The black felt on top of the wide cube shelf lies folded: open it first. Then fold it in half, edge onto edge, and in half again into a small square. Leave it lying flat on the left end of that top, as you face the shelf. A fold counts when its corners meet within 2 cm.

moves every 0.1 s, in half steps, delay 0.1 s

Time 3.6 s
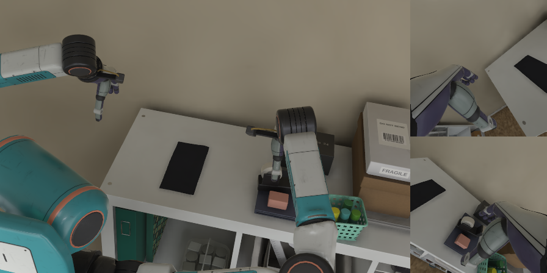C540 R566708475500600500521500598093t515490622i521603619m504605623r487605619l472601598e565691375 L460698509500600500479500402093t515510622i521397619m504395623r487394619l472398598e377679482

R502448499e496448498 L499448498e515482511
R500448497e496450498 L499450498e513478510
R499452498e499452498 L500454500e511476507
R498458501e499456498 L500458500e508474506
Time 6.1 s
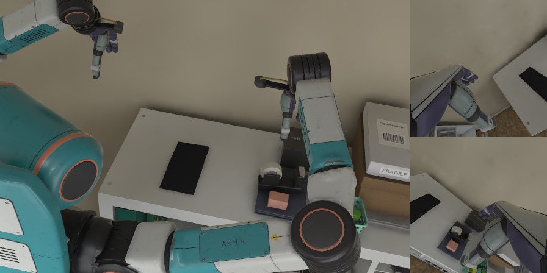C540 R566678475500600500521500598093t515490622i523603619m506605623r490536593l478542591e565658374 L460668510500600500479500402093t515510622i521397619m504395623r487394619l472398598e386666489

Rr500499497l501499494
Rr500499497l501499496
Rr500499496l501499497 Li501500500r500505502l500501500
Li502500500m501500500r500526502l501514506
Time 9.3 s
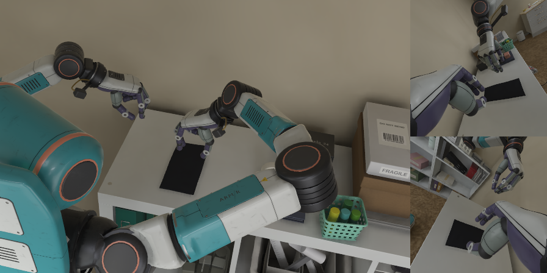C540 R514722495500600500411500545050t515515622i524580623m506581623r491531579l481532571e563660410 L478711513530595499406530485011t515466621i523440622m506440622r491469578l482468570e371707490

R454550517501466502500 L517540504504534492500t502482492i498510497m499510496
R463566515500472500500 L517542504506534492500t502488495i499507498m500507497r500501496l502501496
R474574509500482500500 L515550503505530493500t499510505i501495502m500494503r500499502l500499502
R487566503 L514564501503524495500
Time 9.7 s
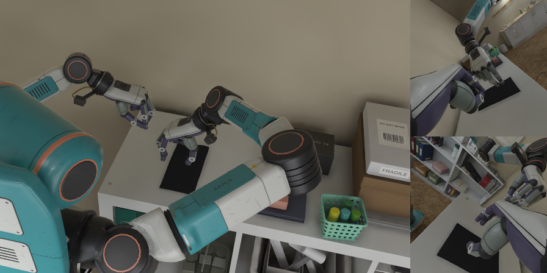C540 R505735499499600500403499523051t515515622i524580623m506581623r491531578l481532571e559664424 L482720514535593494407536510000t516454617i522444621m506447619r491470575l483469566e376715489

R499546498 L508572501503518497500
R500520497 L503564497r500500501l500499502
L499544498t500502500
R499498498 L497520500
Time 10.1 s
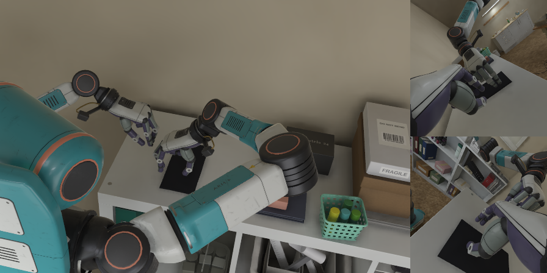C540 R504743499499600500402499522051t515515622i524580623m506581623r491531578l481532571e559668428 L484735514536593491409537520012t515466622i523439623m506439623r491468578l482468569e380723487

L500504500l500500501
hold
hold
hold
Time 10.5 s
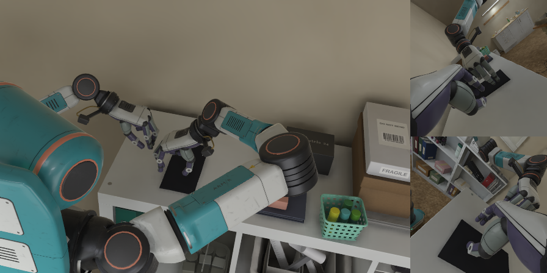C540 R504743499499600500402499522051t515515622i524580623m506581623r491531578l481532571e559668428 L484736515536593492409537520012t515466622i523439623m506439623r491469578l482468570e380724486

hold
L499498498
R499498498
L499498498
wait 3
R500502500500498500500
R498506501
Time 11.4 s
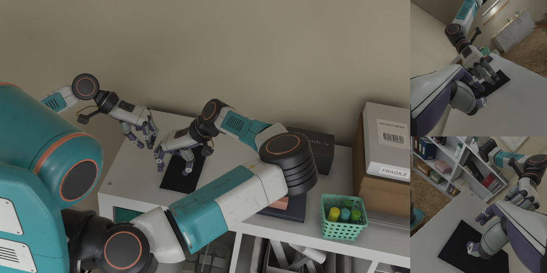C540 R504743499499600500402499522051t515515622i524580623m506581623r491531578l481532571e559668427 L484736514536593492409537520012t515466622i523439623m506439623r491469578l482468570e380724486

R497508503
R497508503
R498510501500498500500
R497510500
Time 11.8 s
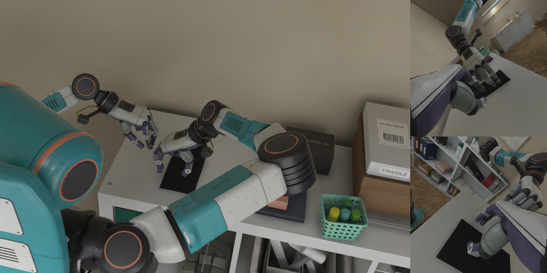C540 R503745500499600500402499521051t515515622i524580623m506581623r491531578l481532571e558669429 L484736514536593492409537520012t515466622i523439623m506439623r491469578l482468570e380724486

R497508500
R498508501
R500508500
R499508498
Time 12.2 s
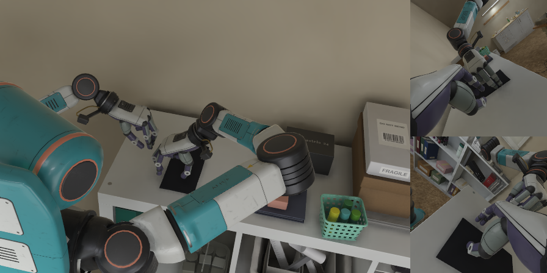C540 R503747500499600500402499520051t515515622i524580623m506581623r491531578l481532571e558670430 L484736514536593492409537520012t515466622i523439623m506439623r491469578l482468570e380724486

R499510498
R500510500
R500508500
R499508498
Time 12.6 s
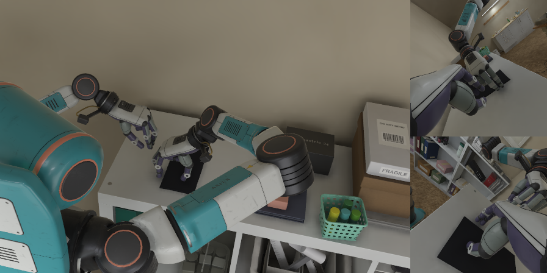C540 R503750500499600500402499520050t515515622i524580623m506581623r491531578l481532571e558671430 L484736514536593492409537520012t515466622i523439623m506439623r491469578l482468570e380724486

R500510497
R500498500t499500500
R500498500
hold
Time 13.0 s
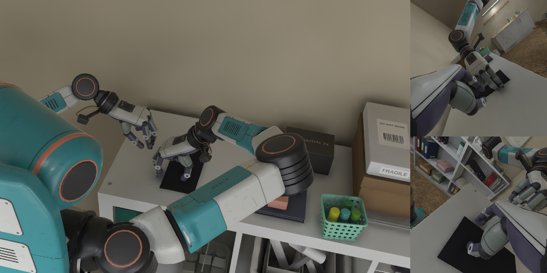C540 R503750500500600500402500520051t515515622i524580623m506581623r491531578l481532571e558671430 L484736514536593492409537520012t515466622i523439623m506439623r491469578l482468570e380724486

hold
hold
hold
R503500497t500501500m500499500
R506502498t500504500i500496500m500495500
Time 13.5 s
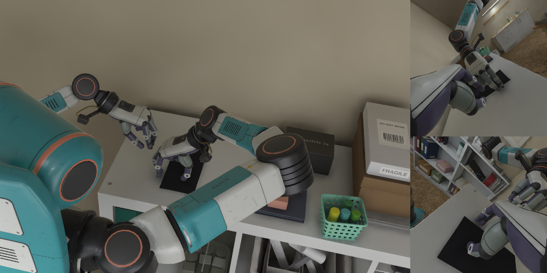C540 R503750500499600500402499520051t515515622i524580623m506581623r491531578l481532571e558671430 L484736514536593492409537520012t515466622i523439623m506439623r491469578l482468570e380724486

R507502496
R507502496i500496500m500495500
R506502498t500501500i500495500m500495500
R506500498i500494500
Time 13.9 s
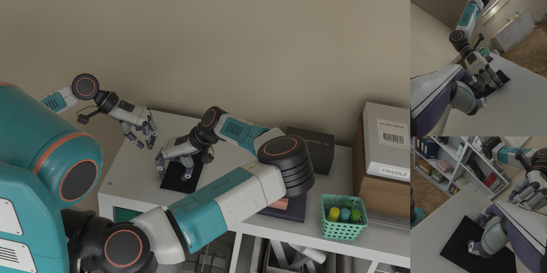C540 R504750500499600500402499520042t515519622i524577623m506576623r491531578l481532571e559672430 L484736514536593492409537520012t515466622i523439623m506439623r491469578l482468570e380724486

R507500496t500500501i500494500m500496500
R509500498t500503501i500494500m500495500
R509500498i500494500
R506502498t500504500i500494500m500495500
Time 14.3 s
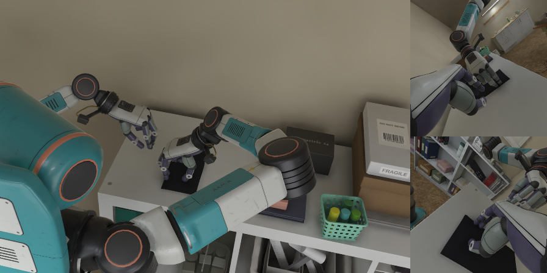C540 R506750499499600500402499520033t515522622i524570623m506571623r491531578l481532571e559672429 L484736514536593492409537520012t515466622i523439623m506439623r491469578l482468570e380724486

R506502498t500504500i500494499m500495500
R509502498t500504500i500493499m500495500
R509502498t500504500m500495500
R506502498t500504500m500495500
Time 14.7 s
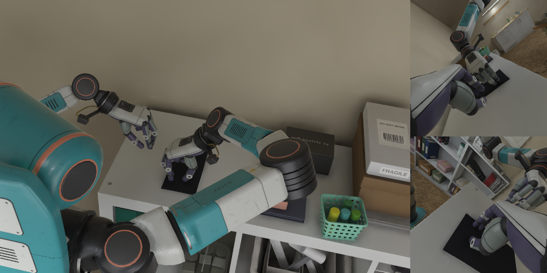C540 R507750499499600500402499520021t515528622i524562623m506566623r491531578l481532571e560672428 L484736514536593492409537520012t515466622i523439623m506439623r491469578l482468570e380724486

R506502498t500504501i500498500m500495500
R507502496t500504500i500496499m500494499
R509502498t500504500i500496499m500494499
R509502498t500505500i500496499m500494500
